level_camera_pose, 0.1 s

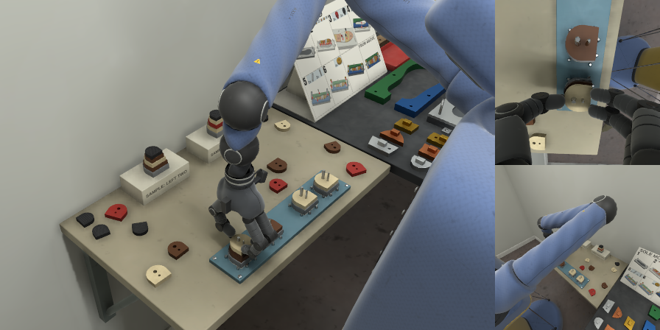R -6 909 855, 1 100 0, 74 -1 -67, 38, tips 0 -31 159, 15 29 160, -15 29 160. Base. Camera 967, 1 63 78, 100 -1 0
R498727464501600500574499433038t500500500i500500500m500500500 B500500500

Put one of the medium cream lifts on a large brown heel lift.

R499728464501600500574499433023t500508497i500494498m500494498
